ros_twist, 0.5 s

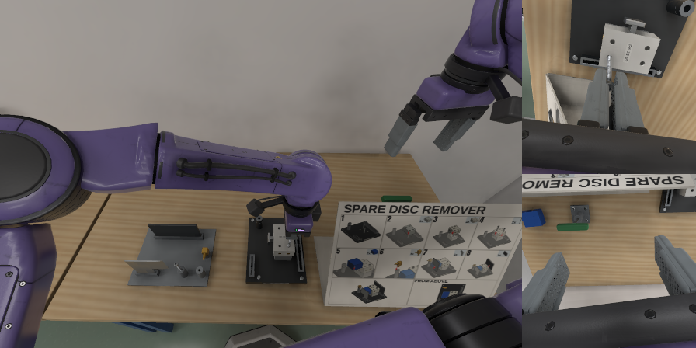R 353 -383 383, 0 0 -100, 10 99 0, 94. L 336 -149 171, 0 0 -100, 97 -26 0, 9. Base. Camera 125 -19 658, 63 -16 -76, -24 -97 0

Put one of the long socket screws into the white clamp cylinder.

right_twist: {linear: {x: 0.000, y: 0.000, z: 0.000}, angular: {x: 0.00, y: 0.00, z: 0.00}}
right_gripper: {position: 0.094}
left_twist: {linear: {x: 0.000, y: -0.001, z: -0.011}, angular: {x: 0.00, y: 0.00, z: 0.00}}
left_gripper: {position: 0.000}
cmd_vel: {linear: {x: 0.000, y: 0.000}, angular: {z: 0.000}}
